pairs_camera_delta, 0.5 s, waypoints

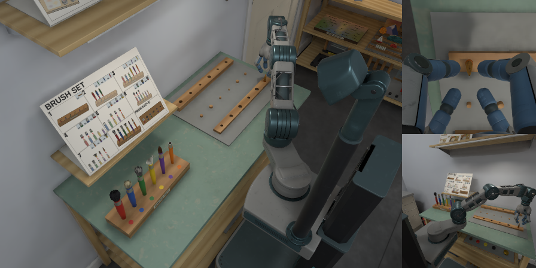R 341 -333 1709, 0 65 76, -99 11 -9, 40, tips 0 -29 157, 29 0 157, 0 30 157, -30 0 157. Base. Camera 1184, 0 -65 -76

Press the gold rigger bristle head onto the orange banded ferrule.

position x=+1 y=+37 z=+42 rotation rx=+0.1 ry=+0.0 rz=+0.0 grip=+1 thumb thumb_x=+0 thumb_y=+0 thumb_z=+0 index index_x=+1 index_y=+0 index_z=+0 middle middle_x=+0 middle_y=+0 middle_z=+0 ring ring_x=+0 ring_y=+0 ring_z=+0 | base forward=+0 left=+0 turn_left=+0.0
